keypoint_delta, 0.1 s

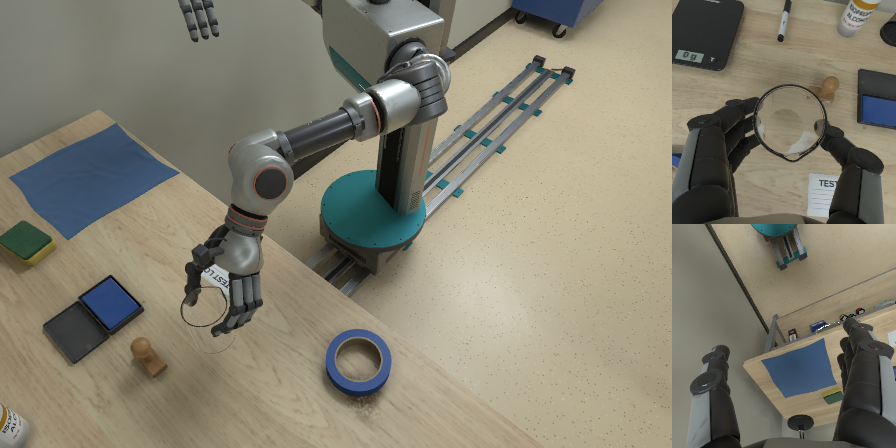R -312 501 1023, 0 100 0, 49 0 -87, 126, tips 0 -75 145, 23 74 147, 0 74 147, -23 74 147. L -190 655 373, -37 77 -52, -82 0 58, 63, tips 0 45 145, 23 -33 146, 0 -35 147, -23 -30 146. Base. Camera 787, 0 76 65, 100 -1 0

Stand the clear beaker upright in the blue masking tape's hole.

R500500500 L508497501513500489491500507t500477497i500513497m500516497r500510498 B500500500
